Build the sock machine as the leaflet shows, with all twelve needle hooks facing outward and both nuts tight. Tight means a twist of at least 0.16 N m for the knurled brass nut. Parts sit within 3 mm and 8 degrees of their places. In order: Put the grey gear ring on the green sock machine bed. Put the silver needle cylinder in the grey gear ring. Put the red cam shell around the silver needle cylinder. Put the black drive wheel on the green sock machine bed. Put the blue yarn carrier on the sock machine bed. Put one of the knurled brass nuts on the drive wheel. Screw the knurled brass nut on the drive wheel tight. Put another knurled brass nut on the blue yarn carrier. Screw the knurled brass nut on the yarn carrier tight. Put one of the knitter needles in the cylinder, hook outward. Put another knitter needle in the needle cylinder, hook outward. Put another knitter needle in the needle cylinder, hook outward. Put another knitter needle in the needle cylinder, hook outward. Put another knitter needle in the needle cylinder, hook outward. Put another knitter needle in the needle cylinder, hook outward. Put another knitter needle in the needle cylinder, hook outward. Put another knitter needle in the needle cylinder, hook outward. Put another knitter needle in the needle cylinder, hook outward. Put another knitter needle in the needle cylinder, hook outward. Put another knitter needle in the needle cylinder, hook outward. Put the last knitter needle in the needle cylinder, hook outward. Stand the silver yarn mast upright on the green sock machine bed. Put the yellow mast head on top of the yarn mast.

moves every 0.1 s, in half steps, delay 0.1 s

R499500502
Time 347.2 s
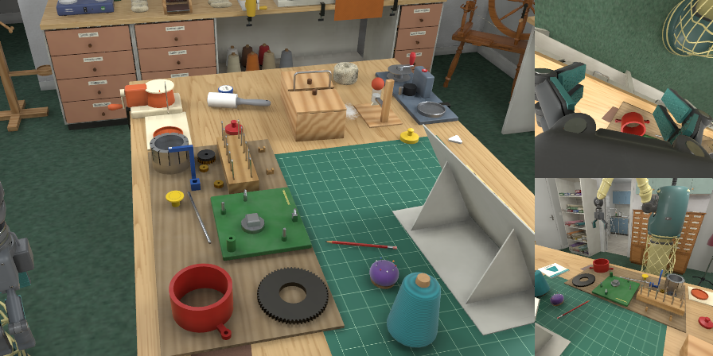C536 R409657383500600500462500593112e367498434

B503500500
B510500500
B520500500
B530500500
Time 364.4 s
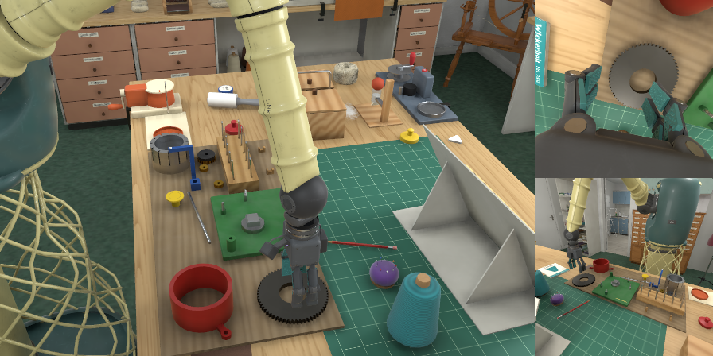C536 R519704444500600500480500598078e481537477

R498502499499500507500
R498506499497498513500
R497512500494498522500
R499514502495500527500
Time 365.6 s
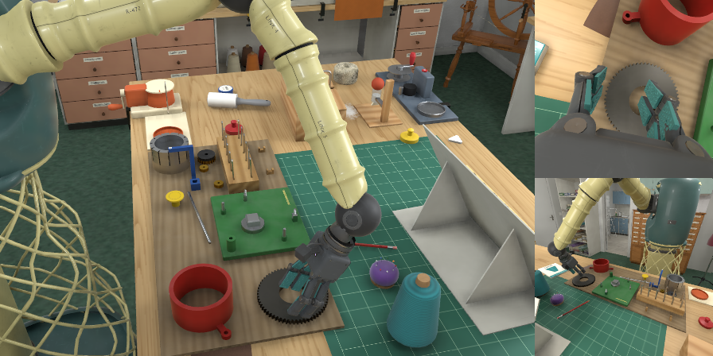C536 R518712443450586489479500598064e492569505

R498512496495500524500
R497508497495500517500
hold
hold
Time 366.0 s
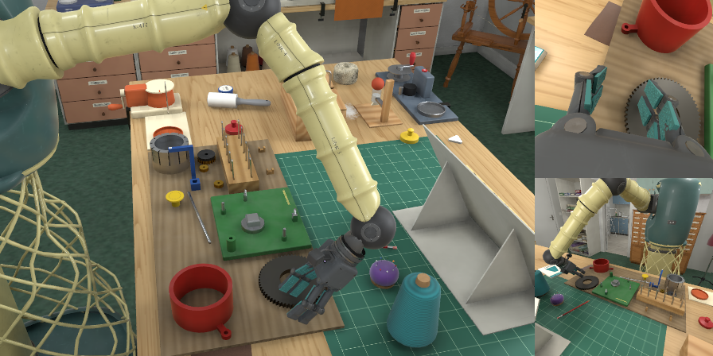C536 R518715442437576486479500598064e494582507

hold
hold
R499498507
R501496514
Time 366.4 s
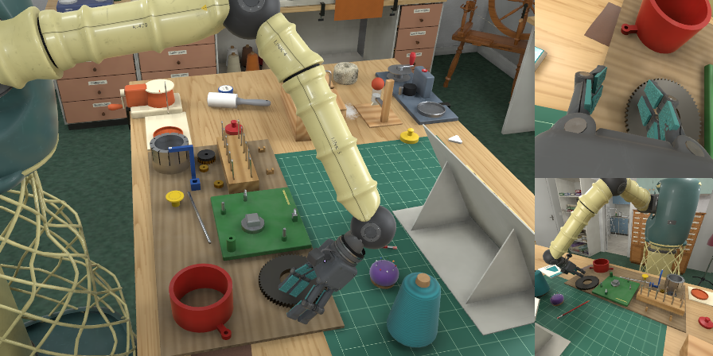C536 R517714442437577486479500598064e494582507

R501494520
R500492521
R499492523
R500494524
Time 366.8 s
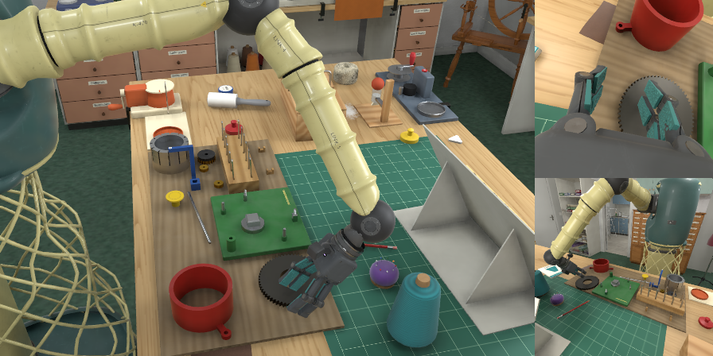C536 R518713446437577486479500598064e493581509

R503498524
R501500523
R501504520
R500506516
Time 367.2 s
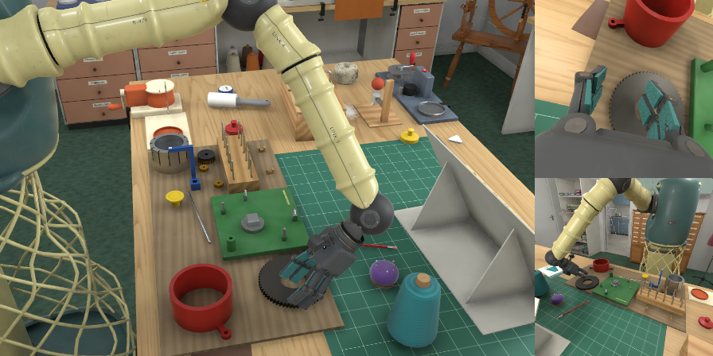C536 R518713451437577486479500598064e492580512

R499512510e501514508
R499518507
R499518504
R499512502
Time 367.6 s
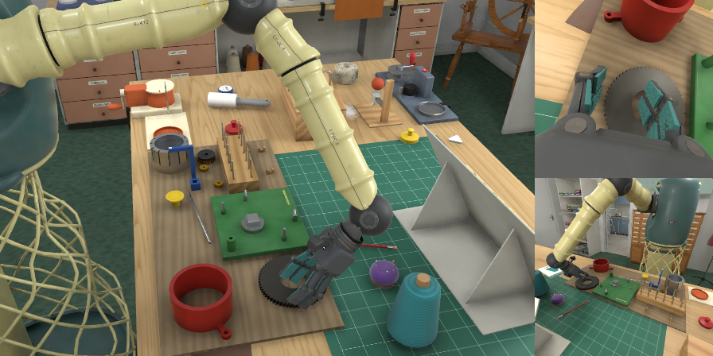C536 R518716453437577486479500598064e492582513

hold
hold
hold
hold
R498502499500500500492
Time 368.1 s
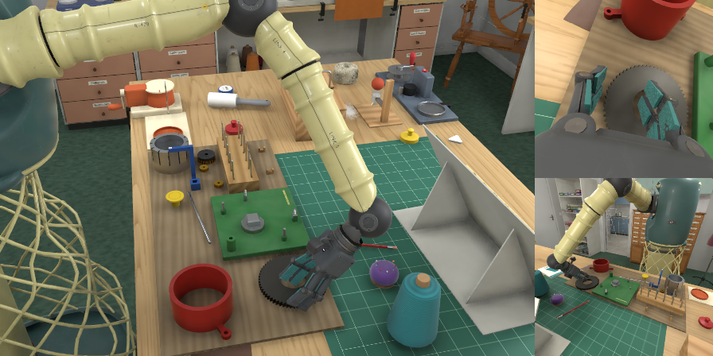C536 R518717453437577486479500598064e493584513

R500506497500500500484
hold
hold
R500500500500500500500
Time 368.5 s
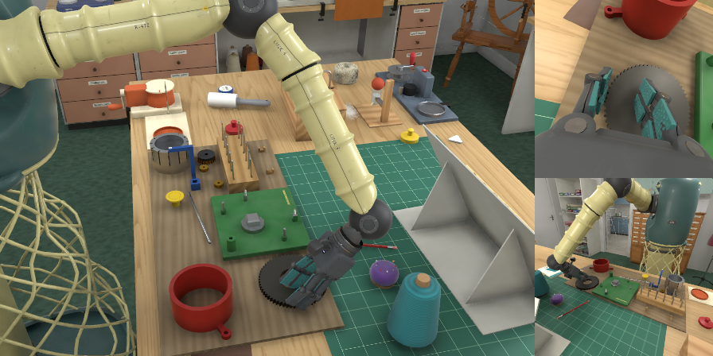C536 R518718453437576487479500598048e493584512

R500500500500500500488
hold
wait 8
R499496502
R499490502
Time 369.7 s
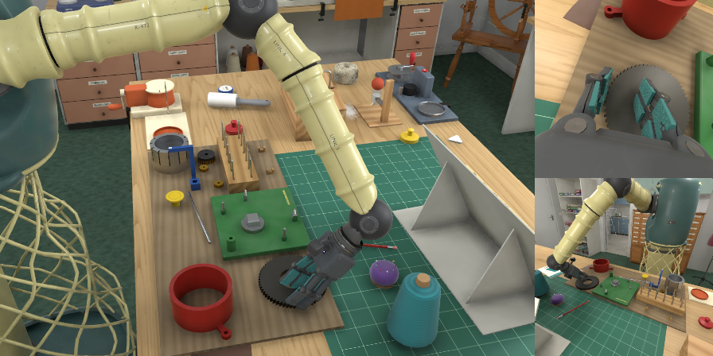C536 R518718453437576487480500598047e493584512

R500484500
R499480502
R499482502
R499484502
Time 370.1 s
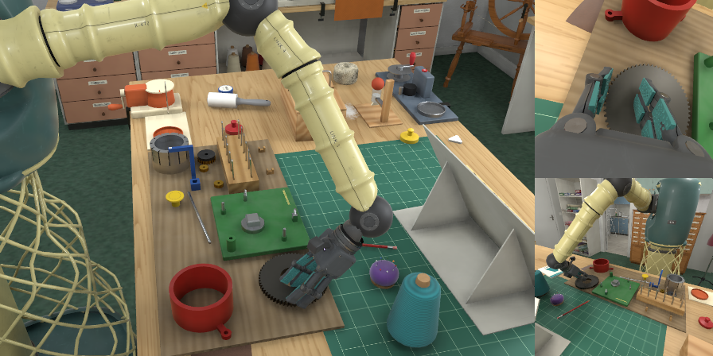C536 R518716453437576486479501598047e492582513

hold
R500494500
R500496500503500500500
hold
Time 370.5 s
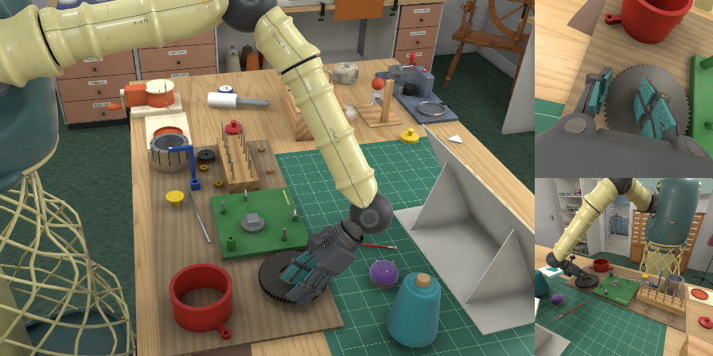C536 R518714452437576486479501598047e492581513

R499494502
R499484502
R500470503
R500454503e493472508
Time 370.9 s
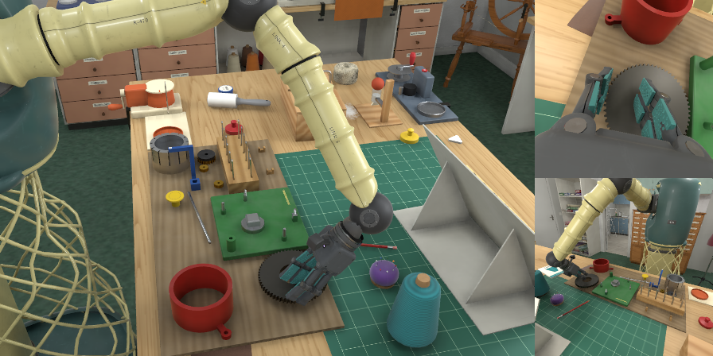C536 R518713452437577486479500598047e492579513

R499446502502500501500
R496448507
R495454512
R488466519
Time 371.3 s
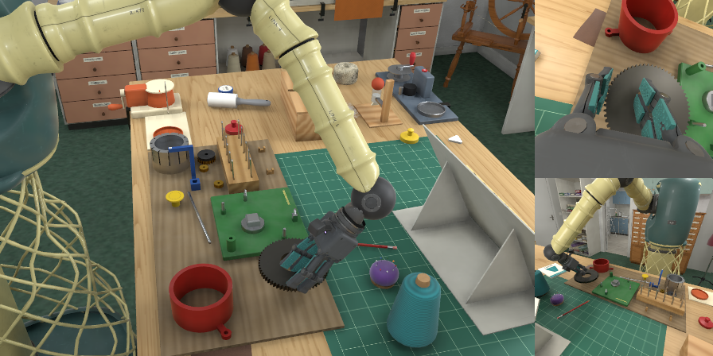C536 R518703454437577487479500598047e490571516

R484476531
R477486541
R475492547
R473494548e484488536
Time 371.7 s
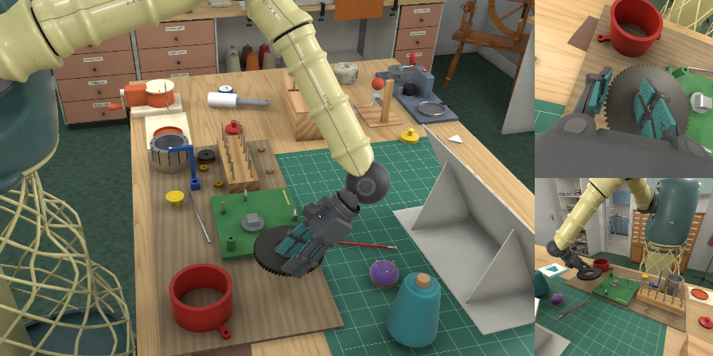C536 R515699459437577486479500598047e487567520

R473496548
R473496548
R473496548504500501500
R473496548
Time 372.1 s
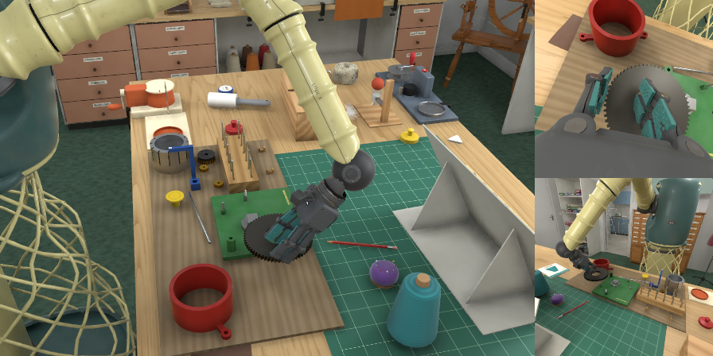C536 R509699469437576486479501598047e484564528

R475496547
R472496547e481490537
R473496548
R473496548
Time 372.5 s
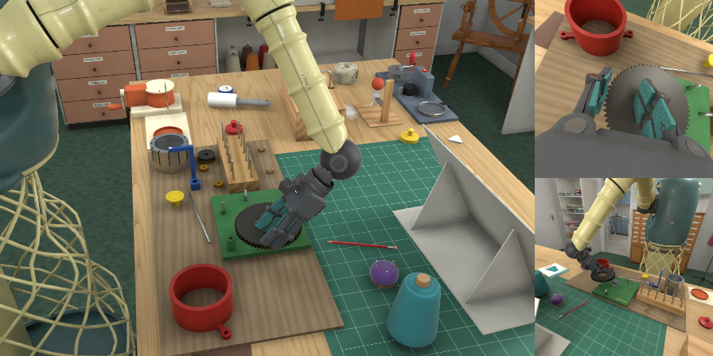C536 R503699481437576487479499598047e479561537

R475496550
R475494547
R475496547
R480496538
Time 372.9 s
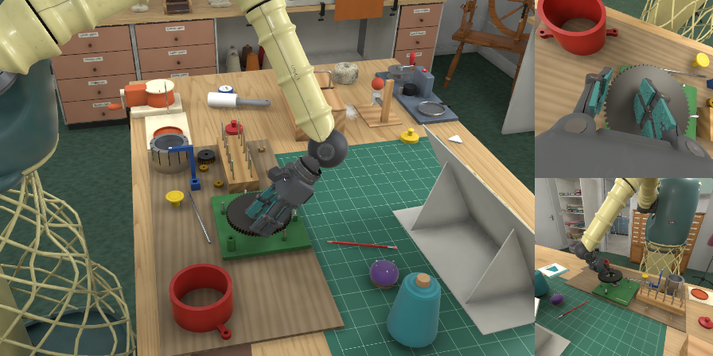C536 R498699490437577487479499598047e475559542

R486496528
R495502514
R499508504
R500514500
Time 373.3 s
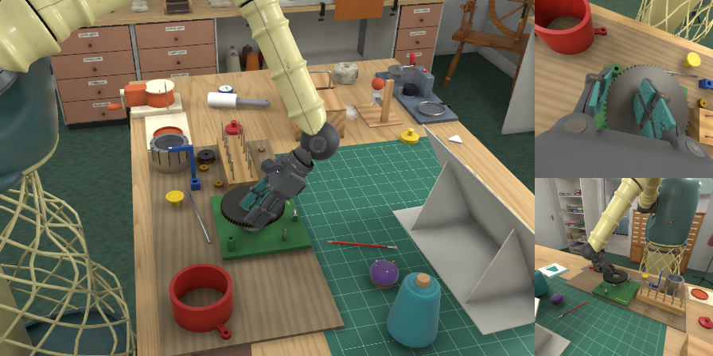C536 R495699496437576487479499598047e473558545

R500518500
R499520502e506520502
R499520502
R500514500
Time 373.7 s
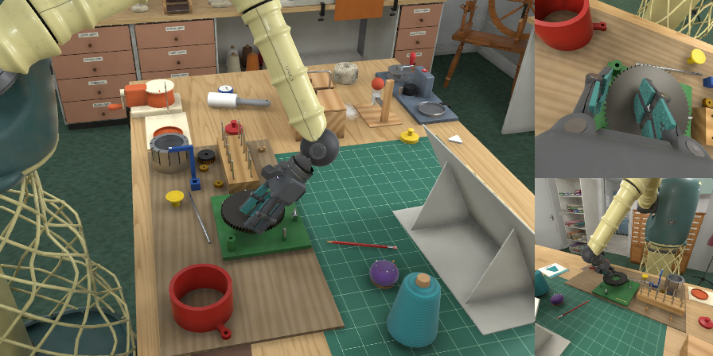C536 R495704496437576487479499598047e475562545

R500510500
R498504499
hold
hold
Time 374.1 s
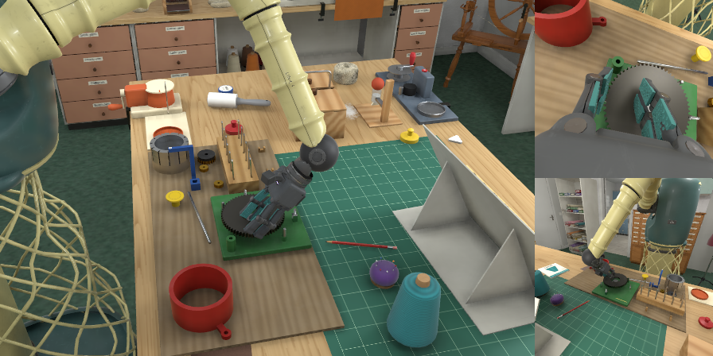C536 R495706496437576487479499598047e475564545

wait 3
R500496500
hold
hold
R500498500
R500500500
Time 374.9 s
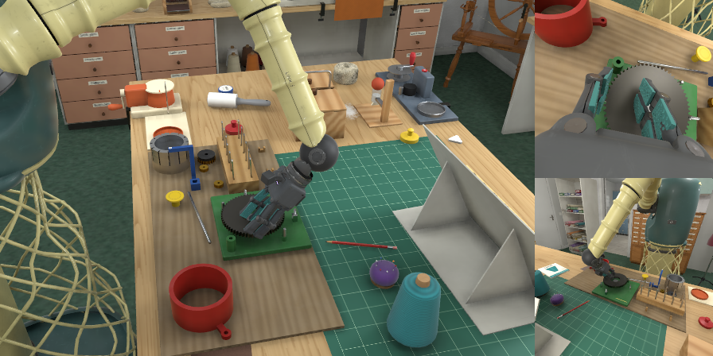C536 R495706496437576487479499598047e475564545

R500504500
R500506500
R500506500
R502506501
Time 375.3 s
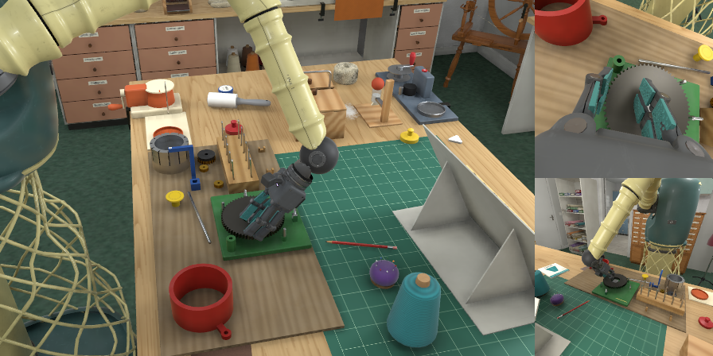C536 R495708496437576487479499598047e476565544

R502506501
R500506500
R498506499
R500506500
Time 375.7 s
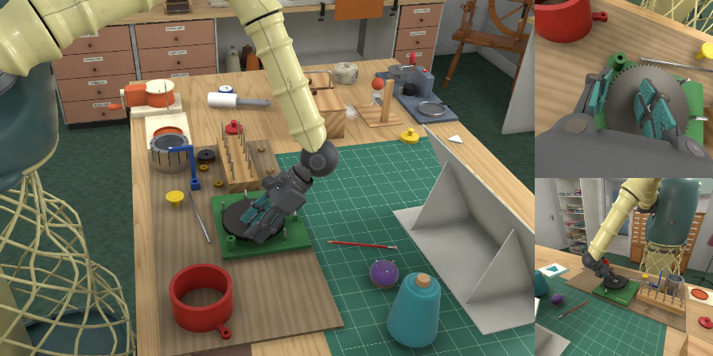C536 R495710496437576487479499598047e477567544

R499506502
hold
hold
R500498500
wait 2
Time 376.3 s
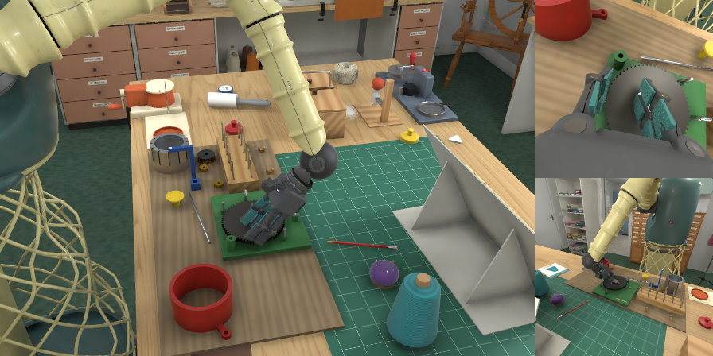C536 R495711496437576487479499598047e477567544

R499500502
R497502500
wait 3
R497506500498500499509
hold
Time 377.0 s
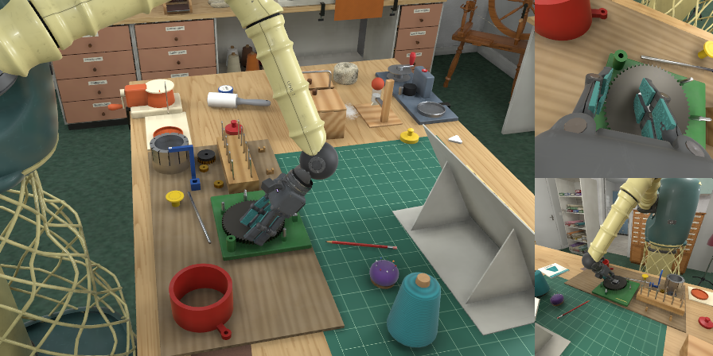C536 R495711496437577488479499598047e477567543

R497506500499500502515
R500506497499500502506
R500504500
R499500502
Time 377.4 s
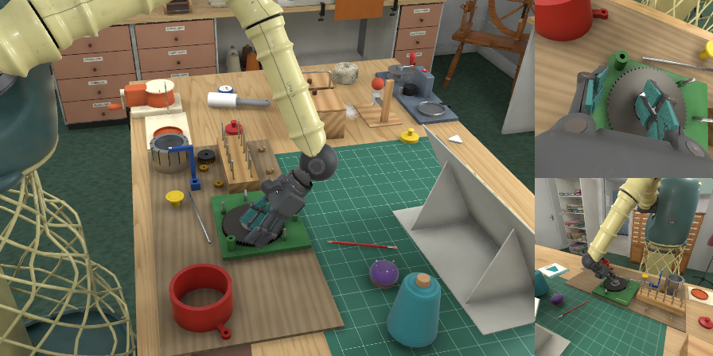C536 R495711495437577488480498598055e478567543

hold
hold
hold
hold
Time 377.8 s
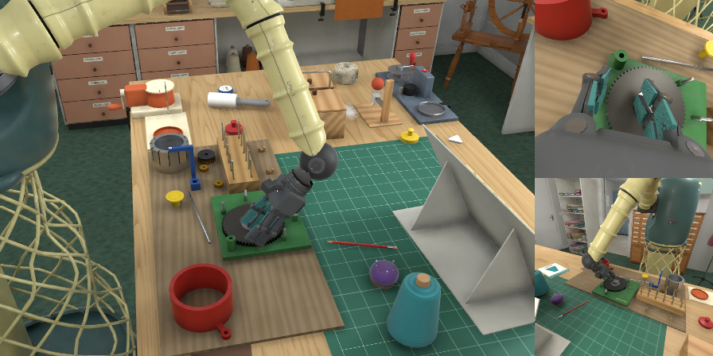C536 R495711495437577488480498598052e477567543

R497498500
R497492500
R498484499
R500478500
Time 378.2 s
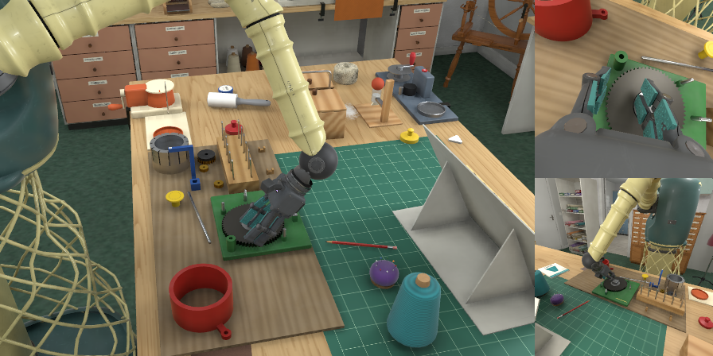C536 R495710495437577488480499598052e477566543

R500476500
R500474500
R500466500e486478509
R497456503500498500500
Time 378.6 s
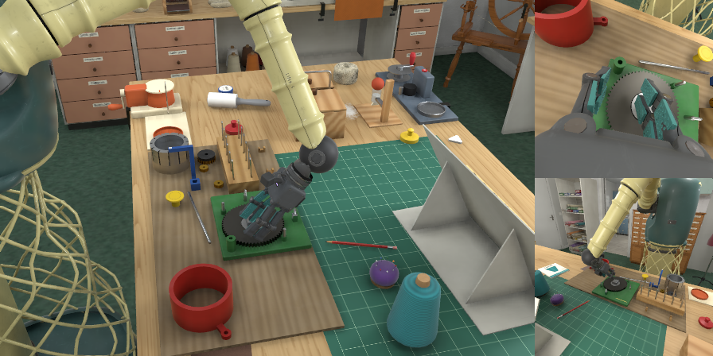C536 R495705495437577488480499598052e475561544

R490448518503492497500
R479448533505484491500e460426513
R468456546508478485500e457408497
R462464555509474484500e457402486
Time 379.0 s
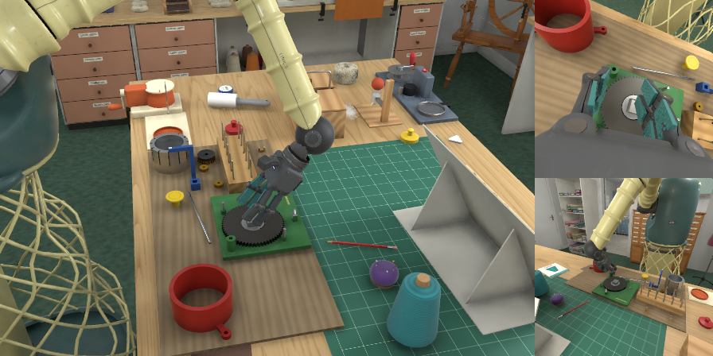C536 R492695500442580485471498596052e467546546

R463468558510474485500e455412487
R464470556512472484500e454418486
R464470556512472484500
R463468558512474484490e445430497
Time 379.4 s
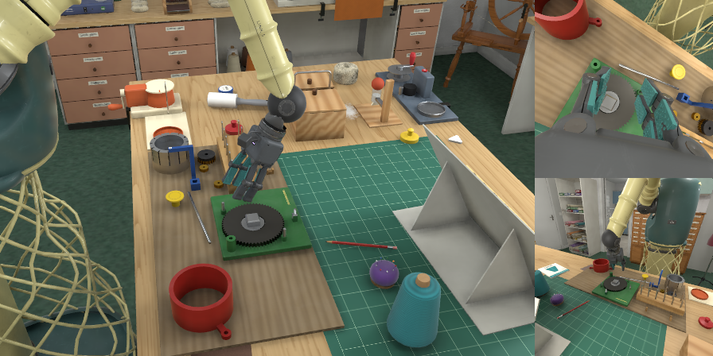C536 R484688512456588481452495587052e456528544

R463468558510474482500e443434498
R464468556510472482500e445436489
R463468558510472485500e448438484
R460470561510474485500
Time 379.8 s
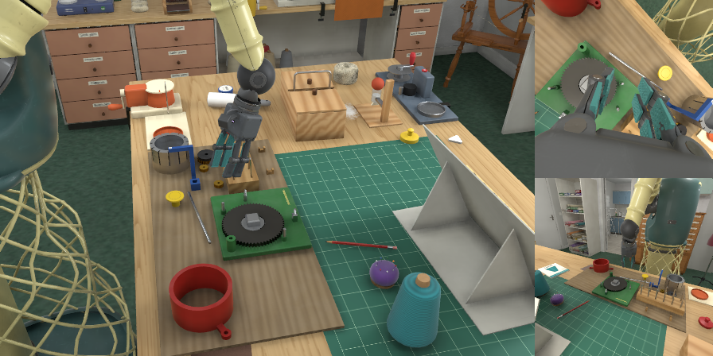C536 R476681524473594480434497575042e444515543

R457472561512474484500
R455478557510476485500
R470488535507484492500
hold
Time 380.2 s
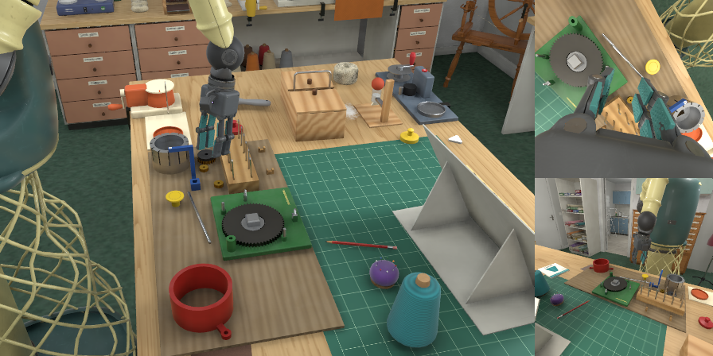C536 R467676537487598483421500561042e432507545

R503502500
hold
hold
hold
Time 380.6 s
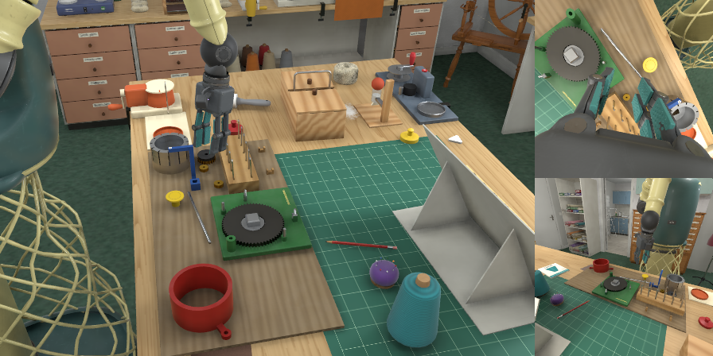C536 R467676537487598483420500561042e433507544

R499498502
R499500502
hold
hold
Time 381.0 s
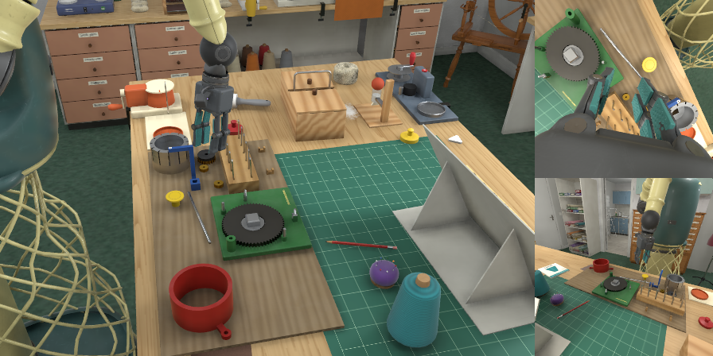C536 R467676537487598483421500561042e433507545

hold
Re505496491
Re515494476
Re522492466
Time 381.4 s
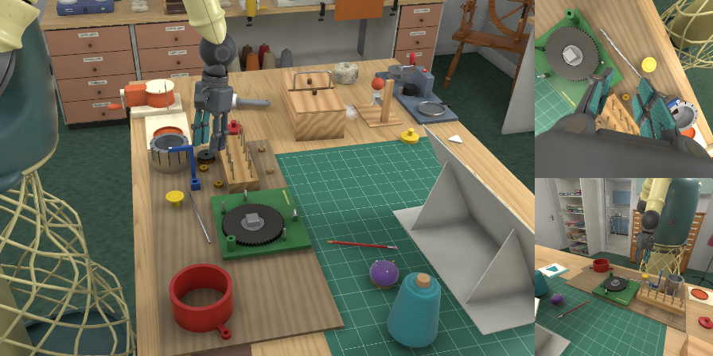C536 R467676537487598483421500561042e433506544

Re523494464
Re522494463
Re523494462
Re523496462
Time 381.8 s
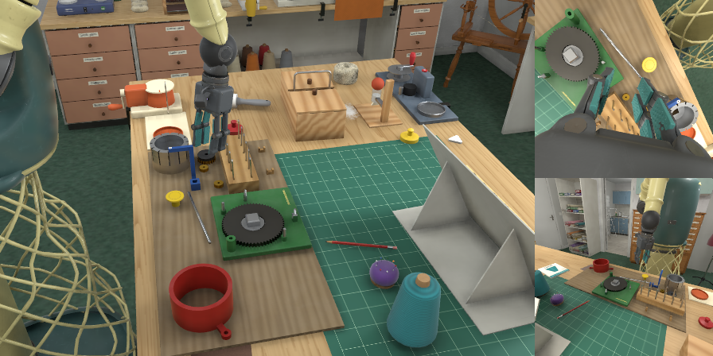C536 R467676537487598483421500561042e438505536

Re525496463
Re523498462
Re523498462
Re523500462
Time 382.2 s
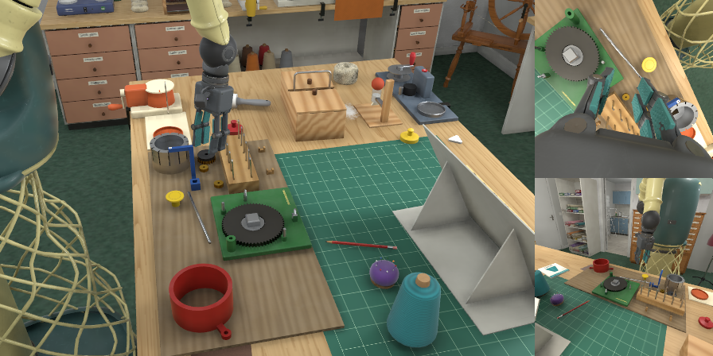C536 R467676537487598483421500561042e443505528

Re524500460
R500500500e526502459
Re524504457
Re524506457
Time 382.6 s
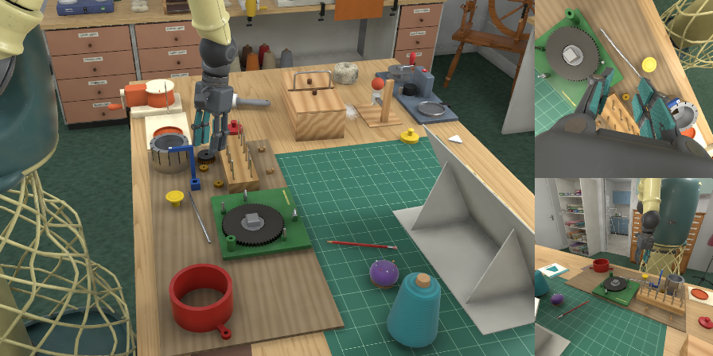C536 R467676537487598483421500561042e448505520

Re527506454
Re528508453
Re528510453
Re528512450
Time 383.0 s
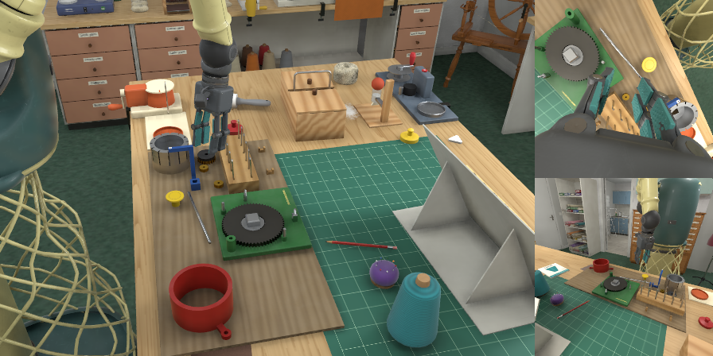C536 R467676537487598483421500561042e454507510

Re531514447
Re530518444
Re530520444
Re530524441
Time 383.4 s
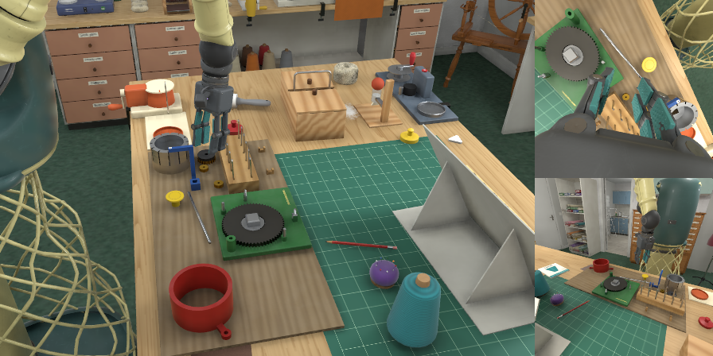C536 R467676537487598483421500561042e461511496

Re533526438
Re534532437
Re533536436
Re533540436
